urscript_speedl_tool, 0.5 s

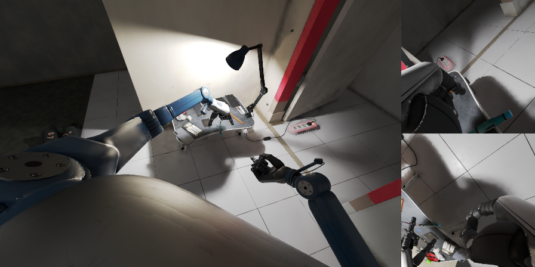R 262 656 440, -56 -3 83, -2 100 3, 0, tips 46 111 135, 41 156 173, 7 57 91, -14 54 83, -31 53 78. L 141 820 784, 6 100 1, -100 6 -3, 99, tips 22 14 176, 22 -149 176, 8 -63 109, -14 -57 93, -31 -56 84. Camera 1115, 0 76 65, 100 0 0

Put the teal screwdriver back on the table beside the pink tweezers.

speedl(in_tool([0.000, 0.000, 0.000, 0.00, 0.00, 0.00]), a=5) # right
rq_move(255) # right
set_thumb([0.000, 0.000, 0.000]) # right
set_index([0.000, 0.000, 0.000]) # right
set_middle([0.000, 0.000, 0.000]) # right
set_ring([0.000, 0.000, 0.000]) # right
set_little([0.000, 0.000, 0.000]) # right
speedl(in_tool([-0.004, 0.002, 0.004, 0.05, 0.01, 0.11]), a=5) # left
rq_move(103) # left
set_thumb([0.000, -0.029, 0.002]) # left
set_index([0.000, 0.020, 0.004]) # left
set_middle([-0.001, 0.000, -0.003]) # left
set_ring([0.000, 0.000, 0.000]) # left
set_little([0.000, 0.000, 0.000]) # left
